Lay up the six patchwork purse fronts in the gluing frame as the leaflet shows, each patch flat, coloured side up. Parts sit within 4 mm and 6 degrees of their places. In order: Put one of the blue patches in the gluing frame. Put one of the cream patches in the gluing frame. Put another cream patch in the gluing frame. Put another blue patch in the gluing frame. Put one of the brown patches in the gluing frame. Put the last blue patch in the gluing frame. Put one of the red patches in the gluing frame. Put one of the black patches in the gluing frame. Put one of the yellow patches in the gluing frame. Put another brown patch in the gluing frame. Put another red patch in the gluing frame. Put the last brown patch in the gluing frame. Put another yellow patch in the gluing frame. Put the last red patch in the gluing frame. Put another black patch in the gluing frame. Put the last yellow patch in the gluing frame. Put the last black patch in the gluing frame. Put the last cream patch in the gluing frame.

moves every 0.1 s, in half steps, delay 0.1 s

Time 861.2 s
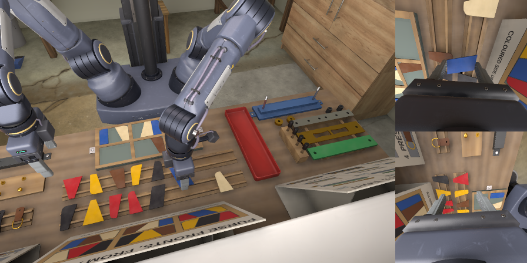C550 R414632337500600500474500597075e389548407 L494661344500600500526500403068e535568402

L492498588
L490500592
L488498593500500500500
L489498595
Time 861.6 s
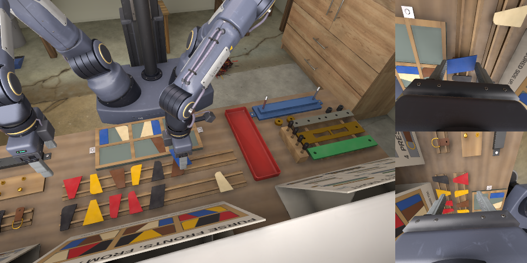C550 R414632337500600501474500597075e389548407 L492661362500600500526500403068e537560411

L492498598
L494498599
L493498593
L490498585
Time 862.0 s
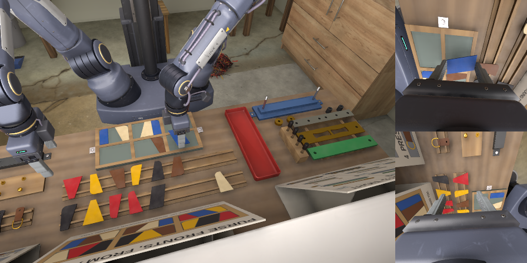C550 R414632337500600501474500597075e389548407 L490661382500600499526499403068e537553422

L491502575
L494506561
L494512546
L494516535
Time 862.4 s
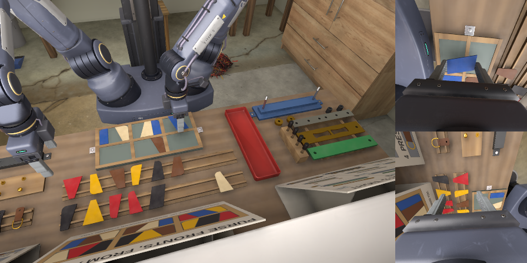C550 R414632337500600500474500597075e389548407 L489661397500600499526500403068e536550430

L497520521
L499520510
L499518503
L498516501
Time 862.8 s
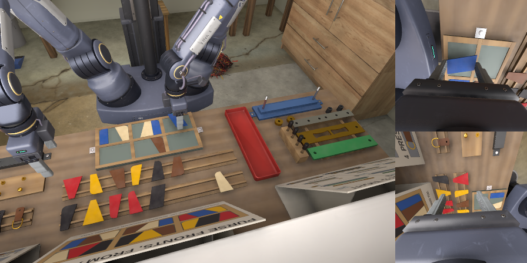C550 R414632337500600500474500597075e389548407 L488665401500600500526500403068e535550428

L499512503e500508486
L501508502
L501504502
hold
